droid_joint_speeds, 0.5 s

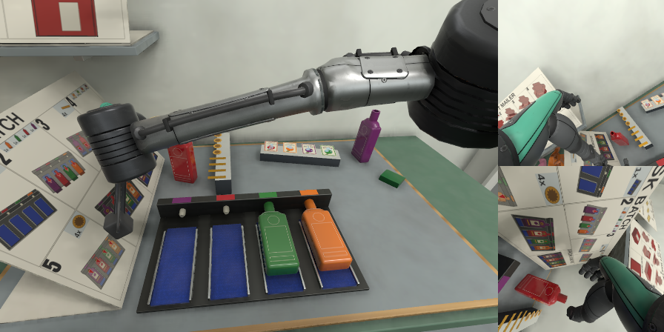R joints 119 6 -105 99 37 -63 24, 555 142 197, 83 -29 -48, 33 95 0, 67, tips 15 6 124, 21 88 125, 4 88 125, -12 88 121, -27 88 110. L joints 140 25 -84 72 82 -90 47, 560 80 482, 22 0 -98, -98 0 -22, 96, tips 15 12 123, 21 -106 124, 4 -106 125, -13 -107 122, -28 -104 102. Torso joints 231. Base. Head -6 29. Camera 154 -9 426, 80 -9 -60, -10 -99 1

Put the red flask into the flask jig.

[-0.14, 0.02, -0.10, -0.07, -0.18, 0.09, 0.05, 0.21, 0.000, -0.008, 0.000, 0.000, 0.009, 0.000, 0.000, 0.008, 0.000, 0.000, 0.008, 0.000, -0.001, 0.007, -0.003, 0.00, 0.00, 0.00, 0.00, 0.00, 0.00, 0.00, 0.00, 0.000, 0.000, 0.000, 0.000, 0.000, 0.000, 0.000, 0.000, 0.000, 0.000, 0.000, 0.000, 0.000, 0.000, 0.000, 0.000, 0.000, 0.000, 0.000, 0.00, 0.00]
